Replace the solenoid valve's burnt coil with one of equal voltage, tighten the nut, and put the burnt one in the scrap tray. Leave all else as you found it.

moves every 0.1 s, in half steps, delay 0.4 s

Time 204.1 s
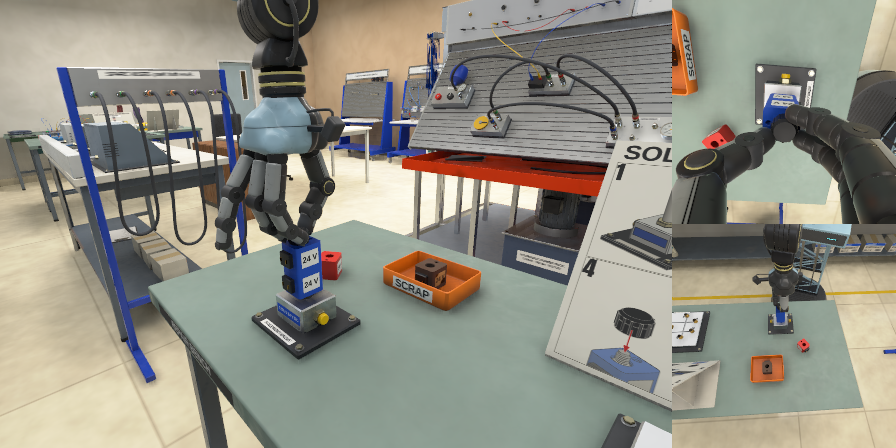C519 R484540379499600499426499433018t500478674i530510677m500520677r470595676e402398340

Rt500493500i500510500m500507500r500509495
Rt500487500i500520500m500512500r500517490
Rt500484501i500526500m500513501r500517490
Rt500490501i500516501m500508501r500516489
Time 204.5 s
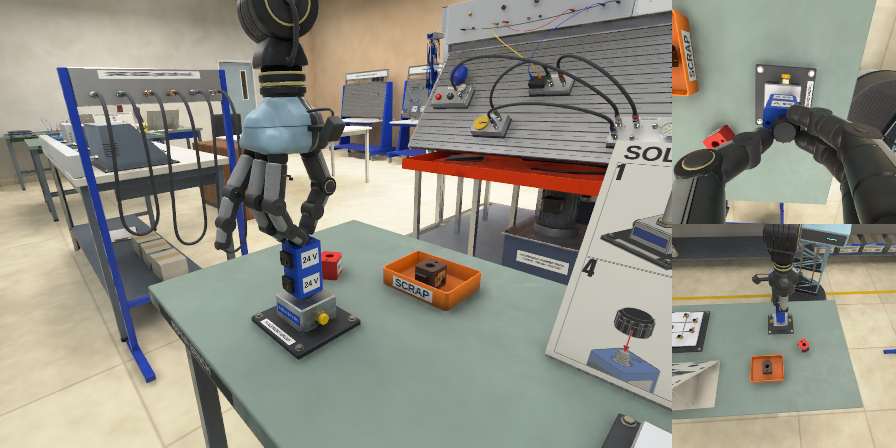C519 R484540379499600499426499433023t500476675i530512677m500522677r470596676e402398340

Rt500496501i500506501m500502501r500512491
R500500500500496500500t500501500m500499500r500510492
R498500499500480500500t500502500r500507495
R497500497500460500500r500504497
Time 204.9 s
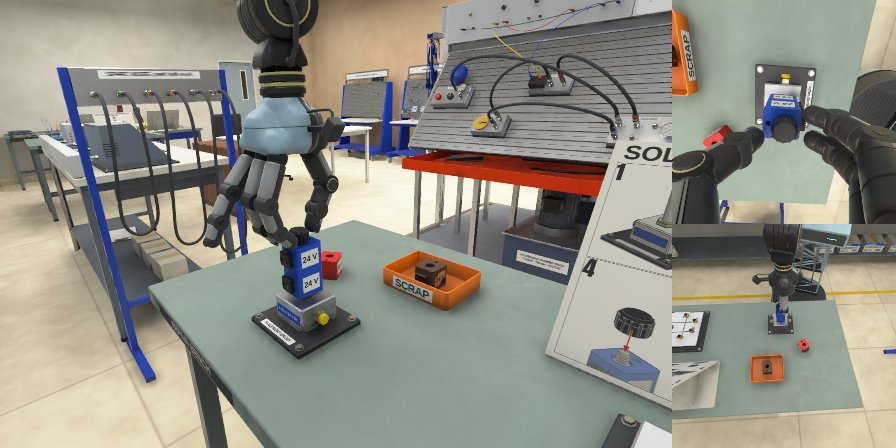C519 R484540379499600499426499433048t500463676i530533678m500534678r470612667e402398340

R497500495502436501500
R498500493502416501500e510502461
R498500491500406500500
R498500491500406500500
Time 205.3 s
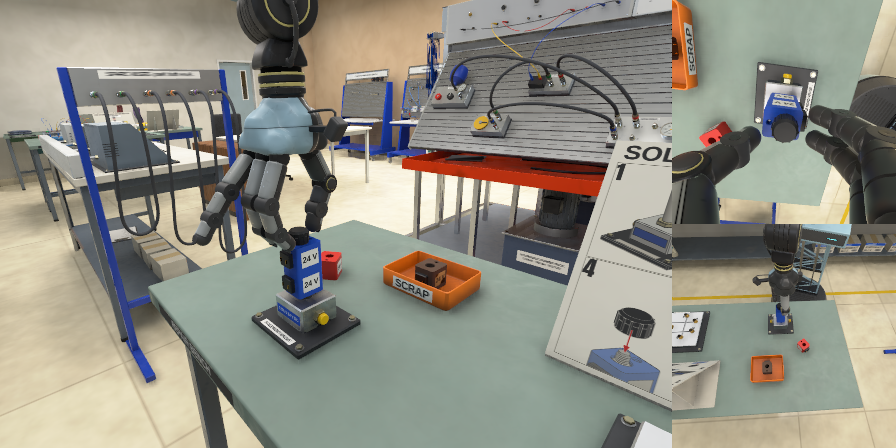C519 R484540379499600499433499426049t500462676i530535678m500535678r470624657e403398340

R500500494500406500500e514504462
R502500492500406500500
R504500491502406501500
R504500493502406501500
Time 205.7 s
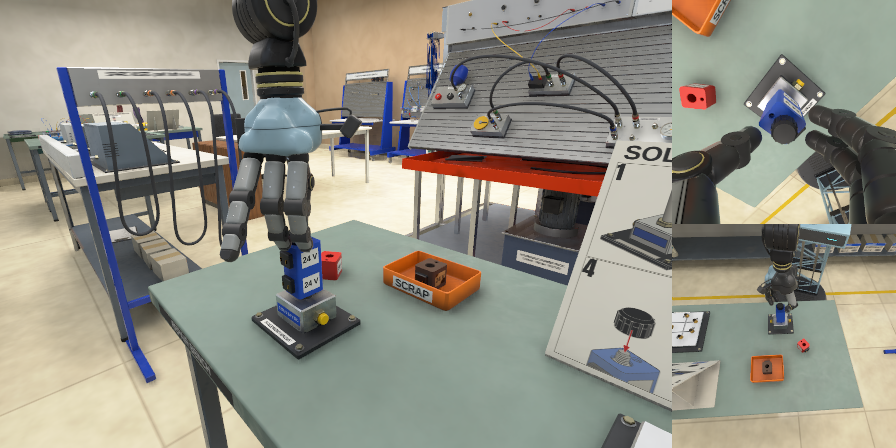C519 R483540378500600499488499401049t500463676i530535678m500535678r470625657e404399333

R504500493500406500500e520510458
R505500495500406500500
R505500497500406500500
R505502497500408500500
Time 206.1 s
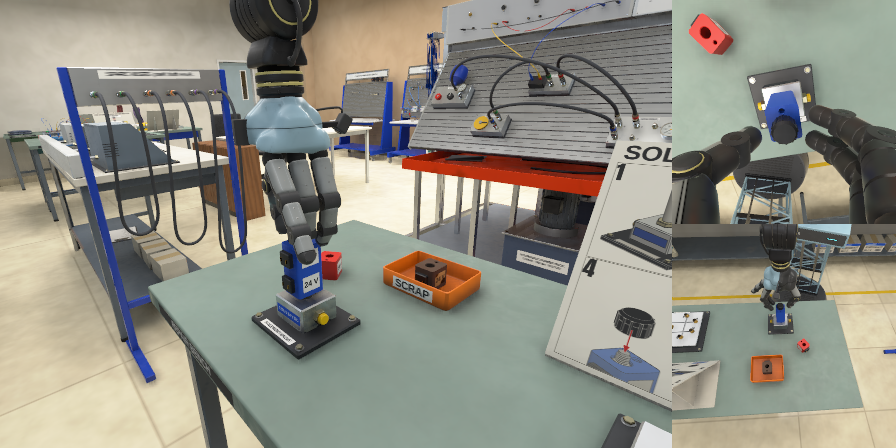C519 R484540376500600499554499416049t500463676i530535678m500535678r470625657e407400326

R505500497500424500500
R504500499500446500500t500502500i500497500m500498500e515514473
R504500499500472500500t500505500i500494500m500495500
R502500501t500505500m500495500
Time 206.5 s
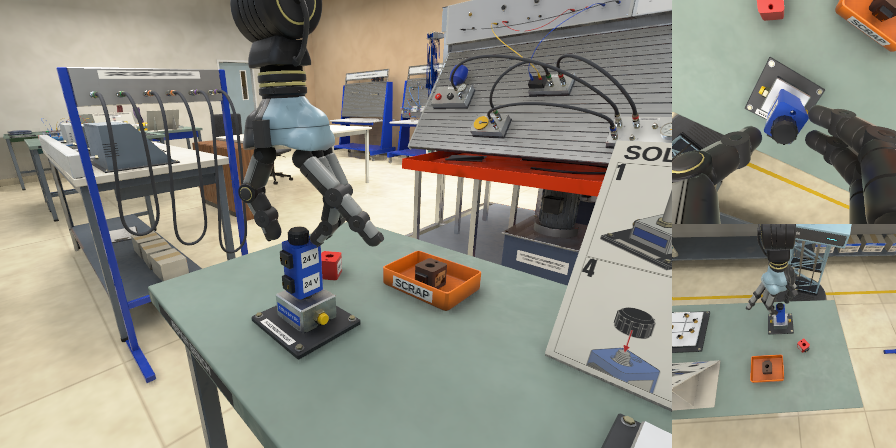C519 R484540375501600499595499470049t500463676i530535678m500535678r470625657e411402318

Rt500505500i500494500m500495500
Rt500505500i500494500m500495500
Rt500505500i500494500m500495500
Rt500505500i500494500m500495500
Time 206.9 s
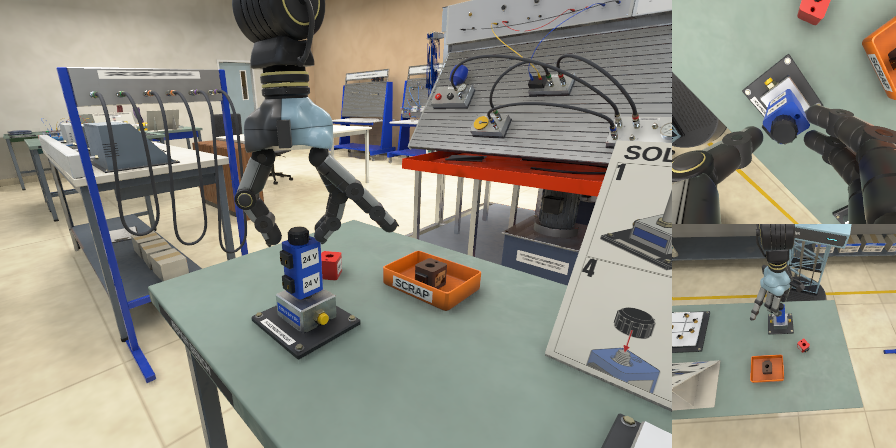C519 R485540375501600500600499503045t500464676i530532678m500533678r470625657e414404312

Rt500505500i500494500m500495500
Rt500505500i500494500m500495500
Rt500505500i500494500m500495500
Rt500501500i500494500m500500499
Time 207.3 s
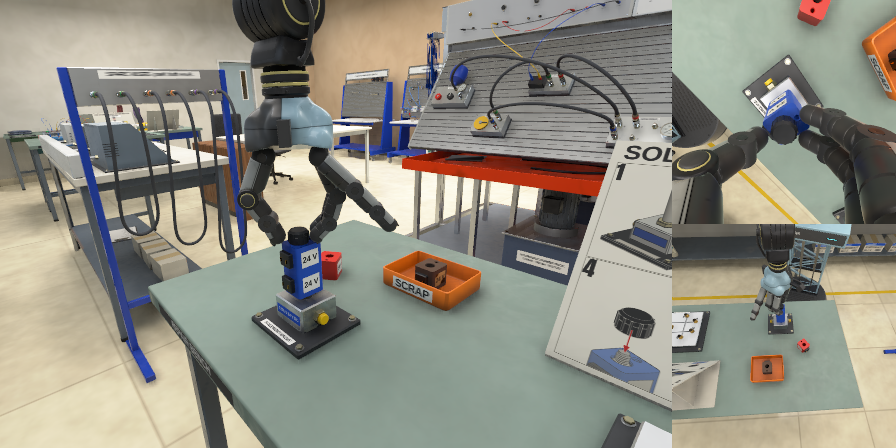C519 R485540375501600500600499503033t500470676i530525678m500527678r470625657e414404312

Ri500494500
Ri500494500
Rt500500499i500494499
Ri500494500m500501501
